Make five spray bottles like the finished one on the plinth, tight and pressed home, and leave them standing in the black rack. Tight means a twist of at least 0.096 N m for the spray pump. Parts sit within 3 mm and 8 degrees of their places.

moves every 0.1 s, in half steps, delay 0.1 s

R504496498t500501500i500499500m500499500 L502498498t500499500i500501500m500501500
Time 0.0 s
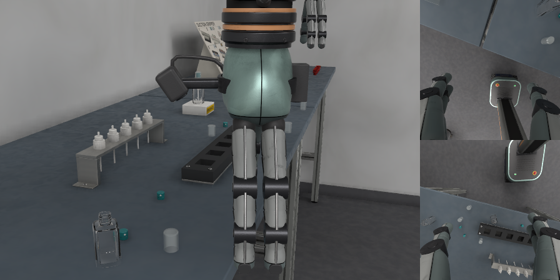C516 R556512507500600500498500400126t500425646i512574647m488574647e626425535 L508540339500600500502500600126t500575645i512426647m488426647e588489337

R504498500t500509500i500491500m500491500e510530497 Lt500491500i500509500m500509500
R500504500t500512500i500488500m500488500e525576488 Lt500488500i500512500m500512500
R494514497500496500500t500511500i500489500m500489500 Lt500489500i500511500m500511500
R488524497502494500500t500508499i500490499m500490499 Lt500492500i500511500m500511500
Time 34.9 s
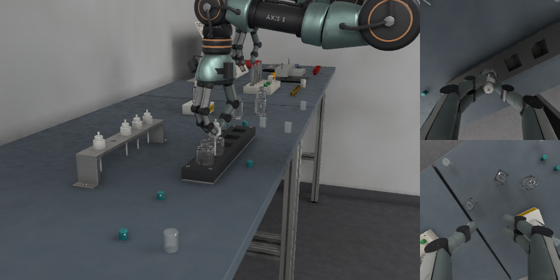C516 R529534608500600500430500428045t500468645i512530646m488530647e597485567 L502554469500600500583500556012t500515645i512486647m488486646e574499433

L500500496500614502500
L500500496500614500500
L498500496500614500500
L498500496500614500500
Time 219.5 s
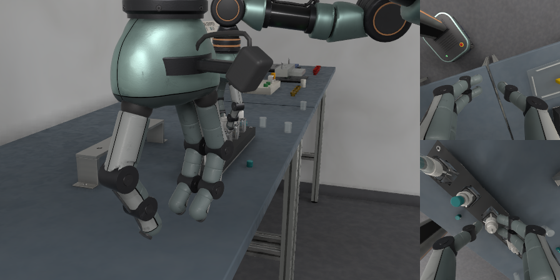C516 R507554483500600500440500580025t500479646i512520646m488520647e587498481 L491534328500600500436500423026t500522646i512479646m488479647e568493318

R502500502500384500500
R502500502500384500500
R502498502502380500500
R502498502502380500500
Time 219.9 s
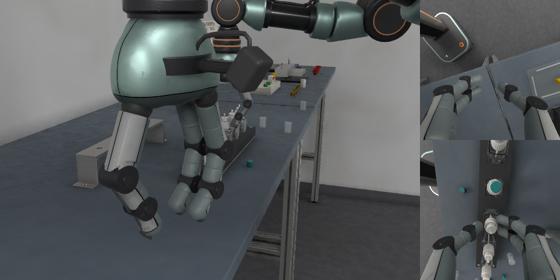C516 R507554483499600499400499508025t500479646i512520646m488520647e588498482 L491534328500600500436500423026t500522646i512479646m488479647e568493318

R502498502500382498500
R502498502500380498500
R500498502500382500500
R500498502500382500500
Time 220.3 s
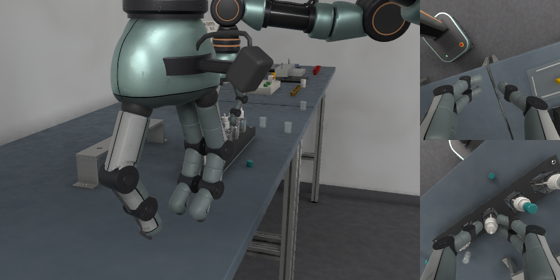C516 R507554484500600500439500421025t500479646i512520646m488520647e587498482 L491534328500600500436500423026t500522646i512479646m488479647e568493318

R500498502500384500500
R500498500500382500500
R500500500502384500500
R500500500502382500500
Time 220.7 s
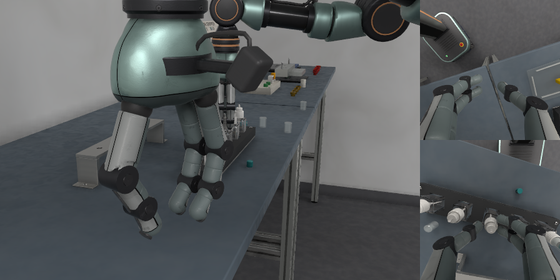C516 R507554484500600500520500402025t500479646i512520646m488520647e587498482 L491534328500600500436500423026t500522646i512479646m488479647e568493318

R500498498500380500500
R500498498500384500500
R502498498500398500500
R502498498500416500500
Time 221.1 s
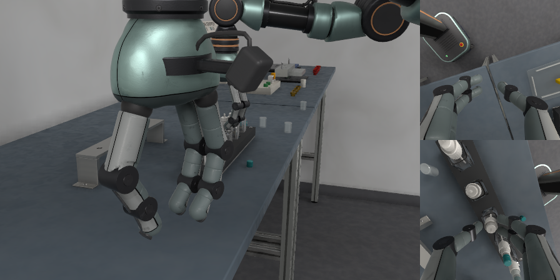C516 R506554484500600500582500442025t500479646i512520646m488520647e587498481 L491534328500600500436500423026t500522646i512479646m488479647e568493318

R502498498500448500500
hold
hold
hold
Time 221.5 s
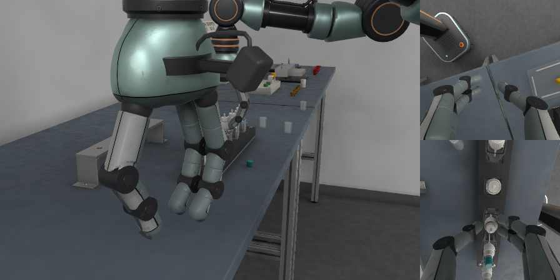C516 R506554484500600500598500479025t500479646i512520646m488520647e587498481 L491534328500600500436500423026t500522646i512479646m488479647e568493318

R502502500500502500500t500506500i500496501m500494500
R502504500500504500500
R502502500500504500500t500506500i500495501m500494500
R502500500500506500500i500494500m500494500
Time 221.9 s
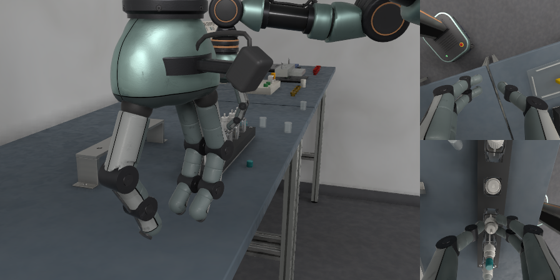C516 R506555484500600500597500478017t500483646i512517647m488516647e587498481 L491534328500600500436500423026t500522646i512479646m488479647e568493318

R502500500500508500500t500502499i500498499m500498499
R502500502500514500500t500509496i500494497m500494497
R502500502500538500500t500516493i500489495m500489495
R502498502500568500500t500520491i500485494m500485494
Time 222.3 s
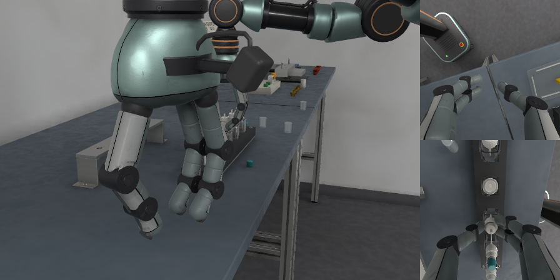C516 R506555484500600500593500463013t500484645i512515647m488514646e586498481 L491534328500600500436500423026t500522646i512479646m488479647e568493318

R504498502500594500500
R504498502500610502500
R504498500500618502500
R504498500500618500500
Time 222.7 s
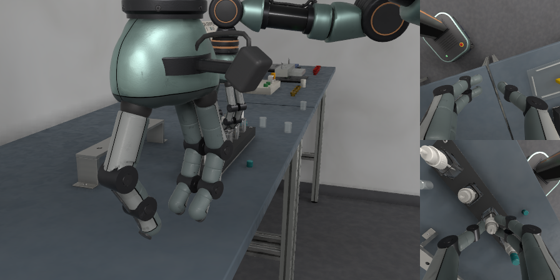C516 R507555484500600500552500414012t500485645i512515647m488513646e587498481 L490534328500600500436500423026t500522646i512479646m488479647e568493318

R504498500500620500500
R504498500500620502500
R504498500500616502500
R504498500498618500500
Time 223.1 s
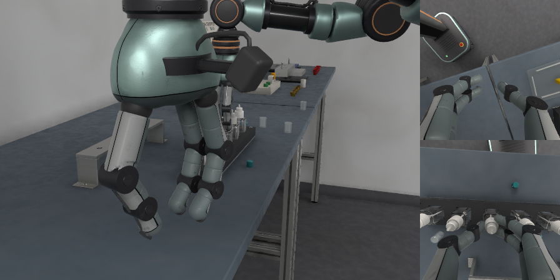C516 R507555484500600500468500405012t500485645i512515647m488513646e587498481 L490534328500600500436500423026t500522646i512479646m488479647e568493318

R504498498498618500500
R504498498500618500500
R502500498500618502500
R502500498500620502500
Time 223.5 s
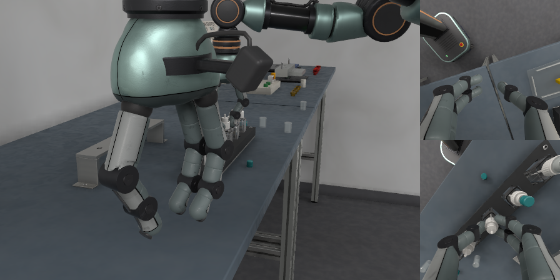C516 R507555484500600500407500463012t500485645i512515647m488513646e587498482 L491534328500600500436500423026t500522646i512479646m488479647e568493318

R502498498500620500500
R500498496500618500500
R500498498500620500500
R500498498500618502500
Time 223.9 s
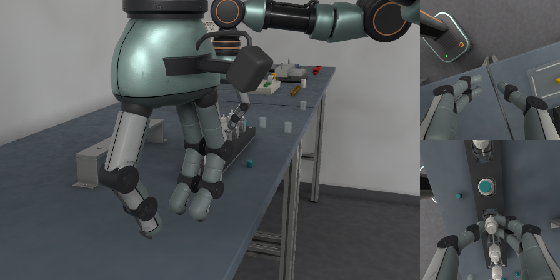C516 R507555483500600500412500547012t500485645i512515647m488513646e587498481 L491534328500600500436500423026t500522646i512479646m488479647e568493318

R500498498500618502500
R500498498500616502500
R500500500500618500500
R500500500500618500500
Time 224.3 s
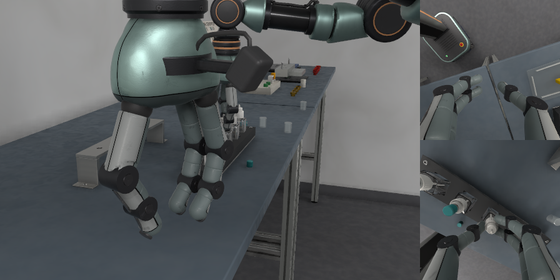C516 R507555483500600500479500598012t500485645i512515647m488513646e587498480 L491534328500600500436500423026t500522646i512479646m488479647e568493318

R500498500500618502500
R500498502500620502500
R500498502498620500500
R500498502498614500500
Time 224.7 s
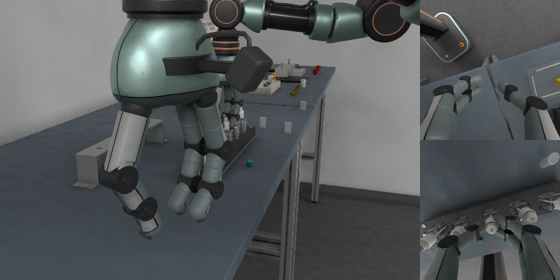C516 R507555483500600500561500579012t500485645i512515647m488513646e587498480 L491534328500600500436500423026t500522646i512479646m488479647e568493318

R502498502500604500500
R502498502500586500500
R502498500500552502500
R502498500500520502500
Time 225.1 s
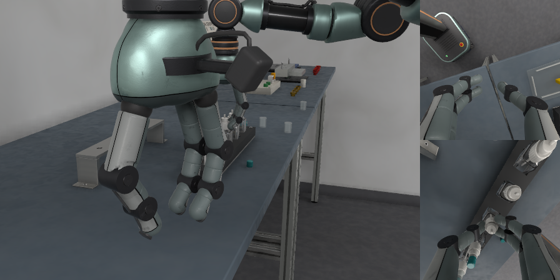C516 R506555483500600500598500521012t500485645i512515647m488513646e586498481 L491534328500600500436500423026t500522646i512479646m488479647e568493318

hold
hold
R502498500500498500500t500513494i500488495m500490496
R502498500500496500500t500505498i500496499m500497499
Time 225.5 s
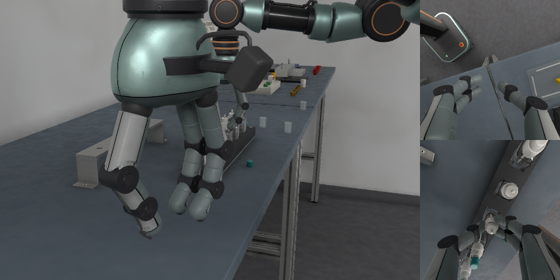C516 R506555483499600500598501518012t500485645i512515647m488513646e587498481 L491534328500600500436500423026t500522646i512479646m488479647e568493318

R502498500500494500500t500499500i500501500m500501500
R502500500500494500500t500498500i500502500m500502500
R502500500500494500500t500497500i500503500m500503500
R502498500500486500500t500496500i500504500m500504500
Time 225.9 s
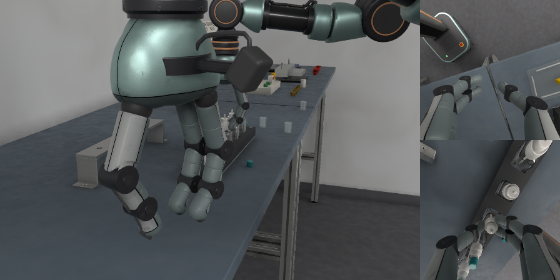C516 R506556483500600500598500522017t500483645i512517647m488515647e587498481 L491534328500600500436500423026t500522646i512479646m488479647e568493318

R502496500500460500500t500496500i500504500m500505500
R502494498500432500500i500502500
R502494498500406500500
R504496498502394500500
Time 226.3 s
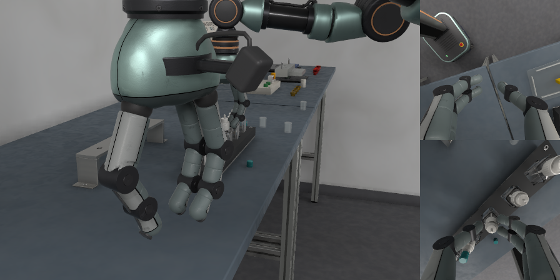C516 R506555483500600500577500563025t500479646i512521647m488520647e587498481 L491534328500600500436500423026t500522646i512479646m488479647e568493318

R504498498502388500500
R504500498500388500500
R504498500500388500500
R504498502500386500500
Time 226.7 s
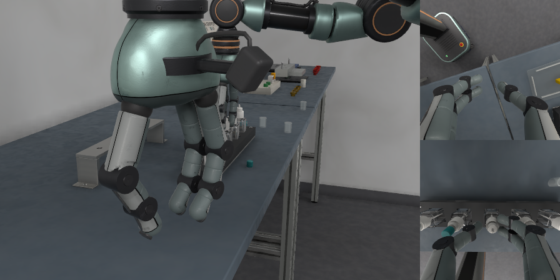C516 R507555483499600500516500599025t500479646i512521647m488521647e587498480 L491534328500600500436500423026t500522646i512479646m488479647e568493318

R504498502500386500500
R504500500500386500500
R504498500500388500500
R502498500500388500500
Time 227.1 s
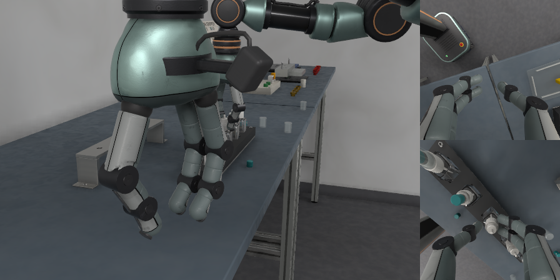C516 R507555483499600500437500577025t500479646i512521647m488521647e588498481 L491534328500600500436500423026t500522646i512479646m488479647e568493318

R502498502502386500500
R502498502502386500500
R502498502500384498500
R502498502500386498500
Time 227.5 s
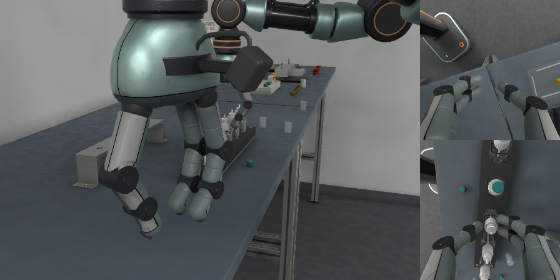C516 R507555483499600500400499505025t500479646i512521647m488521647e588498481 L491534328500600500436500423026t500522646i512479646m488479647e568493318

R502498502500388500500
R502500502500386500500
R502500502500384500500
R500498502500386500500
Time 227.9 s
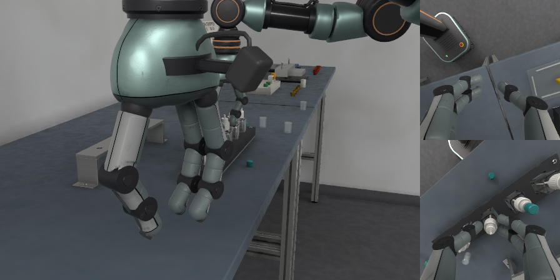C516 R507555484500600500430500429025t500479646i512521647m488521647e587498482 L491534328500600500436500423026t500522646i512479646m488479647e568493318

R500498502500388500500
R500498502502386500500
R500498502502386500500
R500498500500396500500
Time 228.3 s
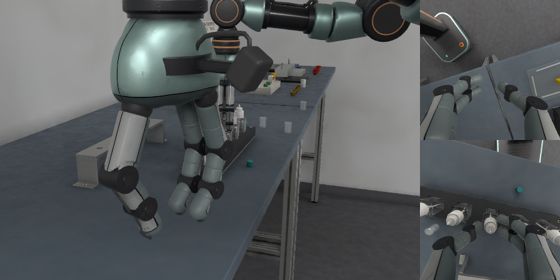C516 R507555484500600500505500400025t500479646i512521647m488521647e587498482 L491534328500600500436500423026t500522646i512479646m488479647e568493318

R500498498500414500500
R502500500500448500500
R502498500
R502498500
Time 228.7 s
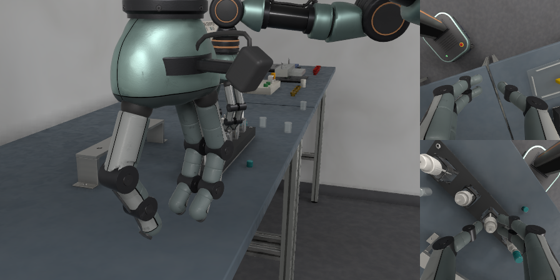C516 R507555484500600500553500415025t500479646i512521647m488521647e587498482 L491534328500600500436500423026t500522646i512479646m488479647e568493318

hold
R502500500t500504500i500495500m500496500
R502502500500502500500t500505500i500494500m500495500
R502502500500504500500t500505500m500495500
R502502500500504500500t500505500i500494500m500495500
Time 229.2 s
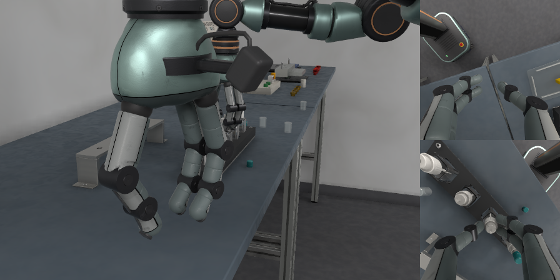C516 R507555484500600500552500415019t500482646i512517647m488517647e587498482 L491534328500600500436500423026t500522646i512479646m488479647e568493318

R502500500500506500500t500500499i500499500m500495500
R502500500500508500500t500499500m500495500
R502500500500514500500t500506498i500495498m500497499
R502500500500538500500t500513496i500490497m500494497
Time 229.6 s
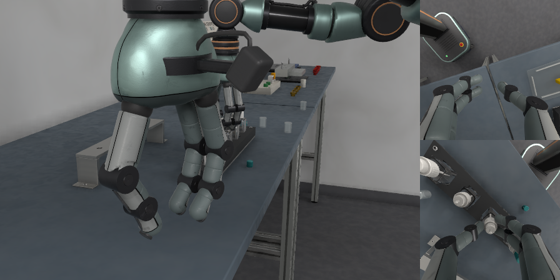C516 R507555484500600500548500412017t500481646i512516647m488514647e587498481 L491534328500600500436500423026t500522646i512479646m488479647e568493318

R504500500500566500500t500516494i500488496m500492496
R504498500500592502500m500491496
R504498500500608502500m500490496
R504500500500614500500t500515494i500488496
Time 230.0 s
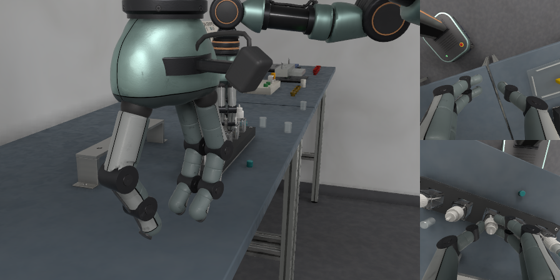C516 R507556484499600500497500400013t500484645i512514647m488514646e587498481 L490534328500600500436500423026t500522646i512479646m488479647e568493318

R504500500500616500500t500516493i500487495m500488495
R504498498500616500500t500518492i500486494m500487494
R504498498500614502500i500485494m500486494
R502498498500614502500
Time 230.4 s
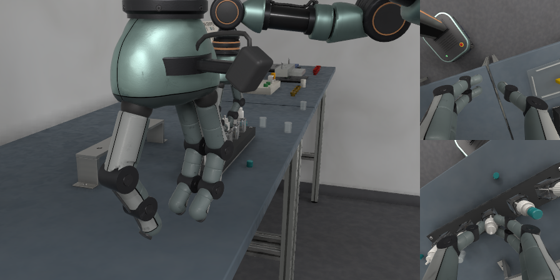C516 R507556484500600500417500444013t500484645i512514647m488514646e587498481 L490534328500600500436500423026t500522646i512479646m488479647e568493318

R502498498500618502500t500518492
R502498498498616500500
R502500498498614500500
R500500498500616500500
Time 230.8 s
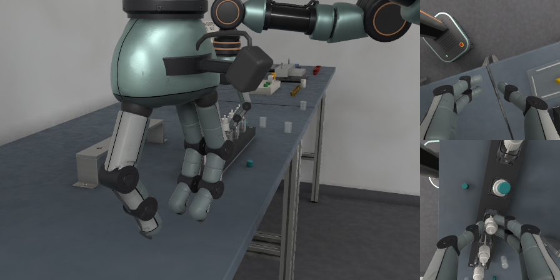C516 R507556483500600500401500516013t500484645i512514647m488514646e587498481 L491534328500600500436500423026t500522646i512479646m488479647e568493318

R500498498500616502500
R500498498500618502500
R502498498500616500500
R500498498500614500500
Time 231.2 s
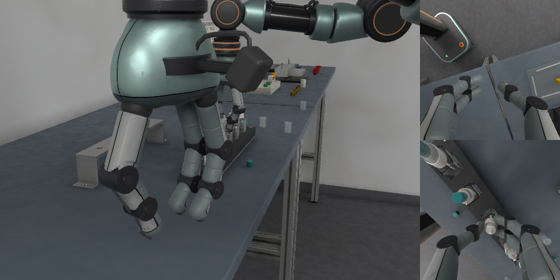C516 R507556483500600500447500585013t500484645i512514647m488514646e587498481 L491534328500600500436500423026t500522646i512479646m488479647e568493318

R500500500500610500500
R500498500500592500500
R500498500500574502500
R500498500500564502500
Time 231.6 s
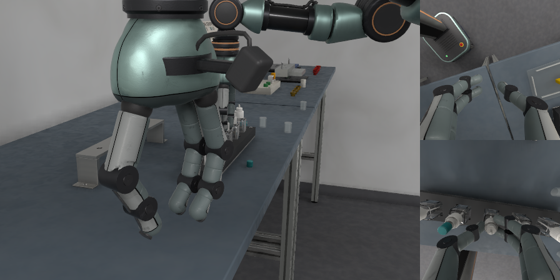C516 R507556483500600500518500598013t500484645i512514647m488514646e587498480 L491534328500600500436500423026t500522646i512479646m488479647e568493318

R502498500500564500500
R502498500500564500500
R500498500500564500500
R500498500500562500500
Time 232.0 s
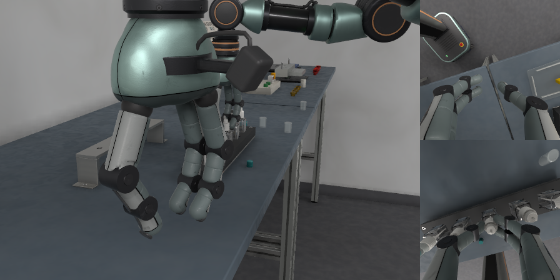C516 R507556483500600500565500576012t500485645i512514647m488514646e587498480 L491534328500600500436500423026t500522646i512479646m488479647e568493318

R500498500500560502500
R502498500500498500500
hold
hold
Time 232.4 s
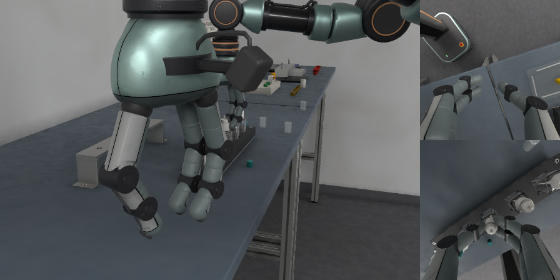C516 R507556483500600500573500568012t500485645i512514647m488514646e587498480 L491534328500600500436500423026t500522646i512479646m488479647e568493318

hold
hold
R502498500500498500500t500516493i500487495m500488495
R502498500500496500500t500507497i500494498m500494498
Rt500499500i500501500m500501500
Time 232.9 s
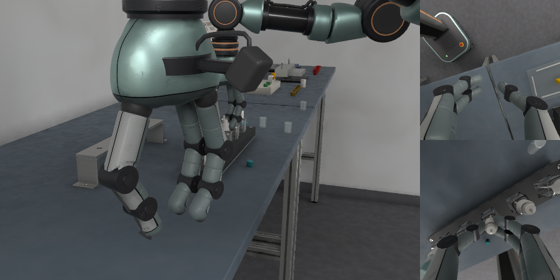C516 R507556483500600500572500569012t500485645i512514647m488514646e586498480 L491534328500600500436500423026t500522646i512479646m488479647e568493318

Rt500498500i500502500m500502500
Rt500498500i500503500m500503500
Rt500497500i500503500m500504500
Rt500494500i500507500m500507500
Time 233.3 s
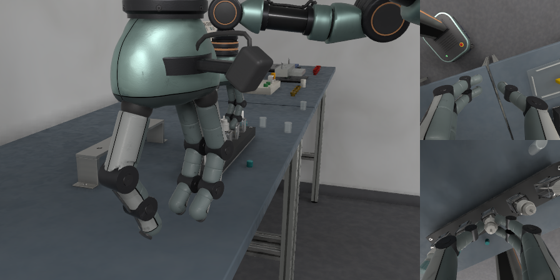C516 R506556483500600500571500570017t500482646i512517647m488516646e586498480 L491534328500600500436500423026t500522646i512479646m488479647e568493318

Rt500495500
Ri500504500m500504500
Rt500501500i500498499m500499500
R502490500t500506498i500493498m500495499
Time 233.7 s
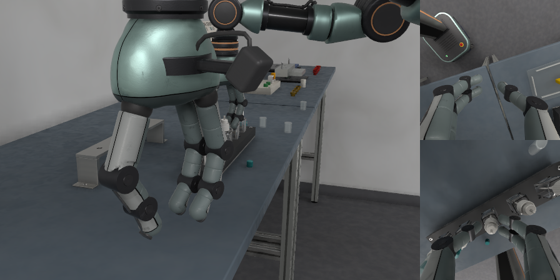C516 R506556483500600500571500570029t500477646i512523647m488522646e586498480 L491534328500600500436500423026t500522646i512479646m488479647e568493318

R502478502t500503500i500497500m500497500
R501460506t500505498i500496499m500497499
R499450516500498500500t500510497i500493498m500493498
R489460551500492500500t500499501i500501501m500500501
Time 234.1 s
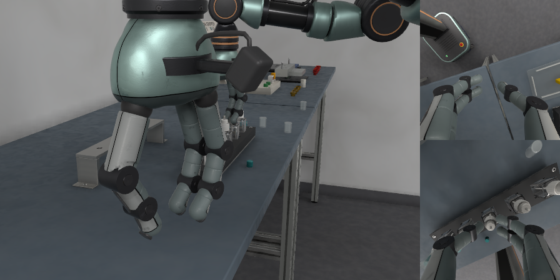C516 R506552484500600500571500570021t500481645i512518646m488519646e586498482 L491534328500600500436500423026t500522646i512479646m488479647e568493318

R482484589500486500500i500503501
R484504613498482500500
R491518624498480500500
R501526625500480500500m500501500
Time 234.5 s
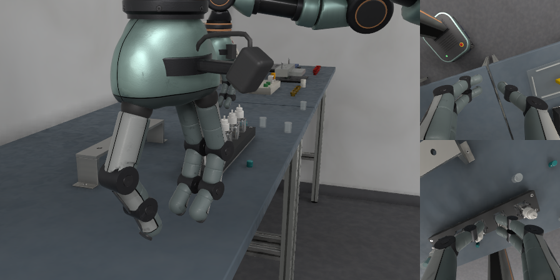C516 R503547500500600500564500576021t500481645i512518647m488518647e583492498 L491534328500600500436500423026t500522646i512479646m488479647e568493318

R511530623500480502500
R522534618500482502500
R528538615502482500500
R533540605502482500500
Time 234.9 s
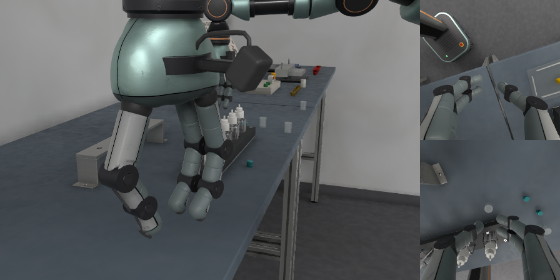C516 R505554526500600499553500585022t500480646i512519647m488519647e582483514 L491534328500600500436500423026t500522646i512479646m488479647e568493318

R532540589500486502500
R527534561500490502500
R517524532502494500500
R509512511
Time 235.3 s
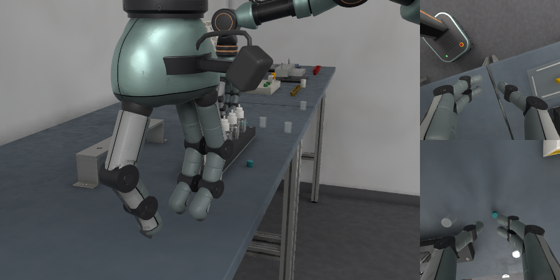C516 R511563546500600499544501590022t500480646i512519647m488519647e581479519 L491534328500600500436500423026t500522646i512479646m488479647e568493318

hold
hold
R502498498
hold
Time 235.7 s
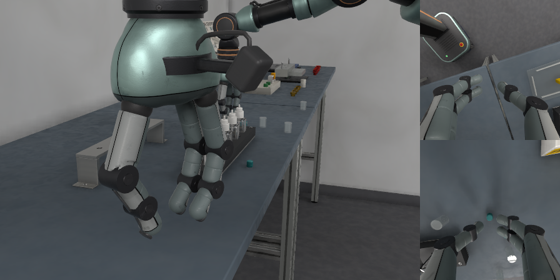C516 R511565547500600500543500590022t500480646i512519647m488519647e581479519 L491534328500600500436500423026t500522646i512479646m488479647e568493318

hold
R502508498
R500520498
R500526498
R500522498
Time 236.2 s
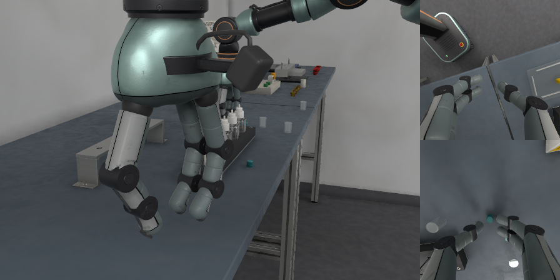C516 R511568547500600500543500590022t500480646i512519647m488519647e580480518 L491534328500600500436500423026t500522646i512479646m488479647e568493318

R502512498
hold
hold
hold
R502498498t500505500i500496500m500495500
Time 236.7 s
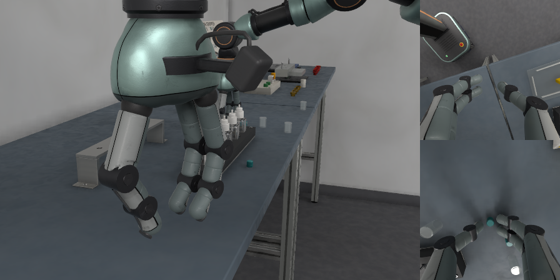C516 R511571547500600500543500590022t500480646i512519647m488519647e578481516 L491534328500600500436500423026t500522646i512479646m488479647e568493318

Ri500495500m500494500
Rt500506500i500495500
Rt500506500i500495500m500494500
Rt500505500i500495500m500494500
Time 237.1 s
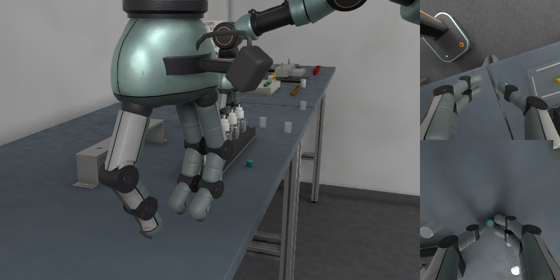C516 R511571547500600500543500590012t500485646i512515647m488514647e578481516 L491534328500600500436500423026t500522646i512479646m488479647e568493318

Rt500505500i500495500m500494500
Rt500501500i500499500m500494500
Rt500502499i500498499m500499499
Rt500505497i500495498m500497498
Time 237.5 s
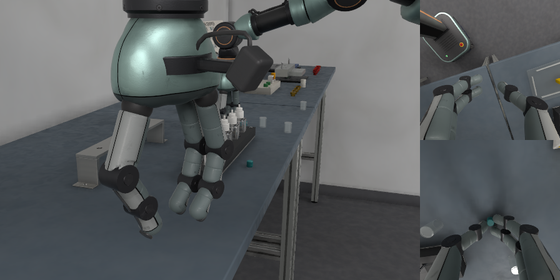C516 R511570547500600500543500590005t500488646i512513647m488507647e578481516 L491534328500600500436500423026t500522646i512479646m488479647e568493318

Rt500509496i500492497m500496497
Rt500510495i500490496m500494497
R502490498t500509496
R502480496t500508497
